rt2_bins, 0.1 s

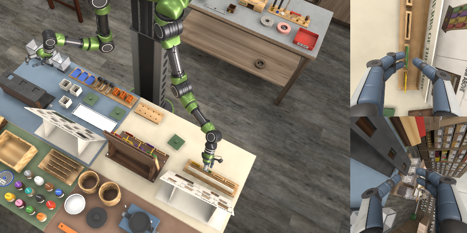R 443 -525 1058, 66 -55 -50, 38 -32 87, 32, tips 0 -25 145, 12 23 146, -12 24 147. L 425 730 878, 12 24 -96, 99 -2 11, 15, tips 0 17 145, 12 -16 147, -12 -16 147. Base. Camera 1132 732 2602, -46 -17 -87, -48 88 8

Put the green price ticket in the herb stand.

0 128 128 128 128 128 128 191 128 128 128 128 128 128 128 128 128 128 127 121 129 126 126 225 128 128 128 128 128 128 128 128 128 128 128 128
